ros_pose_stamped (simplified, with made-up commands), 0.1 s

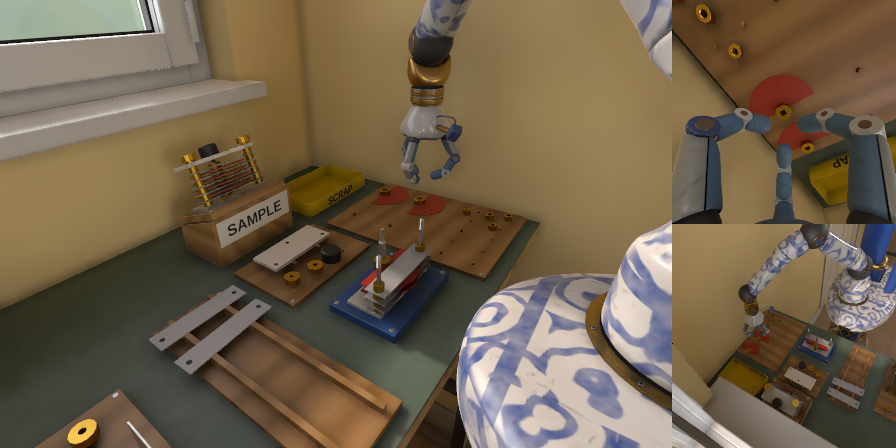R 469 -315 58, -1 1 -100, 87 49 0, 34, tips 0 -25 133, 22 13 133, -22 13 133. Base. Camera 149 348 365, 56 -67 -49, -78 -62 -5
pose: {position: {x: 0.4686, y: -0.3152, z: 0.0583}, orientation: {x: -0.503, y: -0.864, z: -0.002, w: 0.004}}
gripper: {position: 0.0341}
thumb: {thumb_x: 0.0000, thumb_y: -0.0248, thumb_z: 0.1328}
index: {index_x: 0.0219, index_y: 0.0126, index_z: 0.1328}
middle: {middle_x: -0.0216, middle_y: 0.0126, middle_z: 0.1332}
base: {forward: 0.0000, left: 0.0000, turn_left: 0.000}

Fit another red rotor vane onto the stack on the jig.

pose: {position: {x: 0.4700, y: -0.3171, z: 0.0340}, orientation: {x: -0.503, y: -0.864, z: -0.001, w: -0.002}}
gripper: {position: 0.0342}
thumb: {thumb_x: 0.0000, thumb_y: -0.0249, thumb_z: 0.1328}
index: {index_x: 0.0220, index_y: 0.0127, index_z: 0.1327}
middle: {middle_x: -0.0217, middle_y: 0.0127, middle_z: 0.1331}
base: {forward: -0.0002, left: 0.0000, turn_left: 0.000}
